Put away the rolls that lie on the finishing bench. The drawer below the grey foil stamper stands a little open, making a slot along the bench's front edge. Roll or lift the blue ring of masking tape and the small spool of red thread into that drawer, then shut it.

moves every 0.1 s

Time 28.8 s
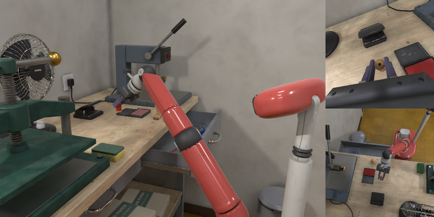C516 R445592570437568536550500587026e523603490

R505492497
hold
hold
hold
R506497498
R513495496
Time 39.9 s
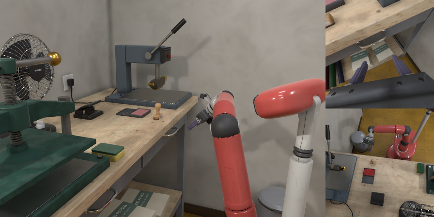C516 R537625589443572540557500582070e552587480

done
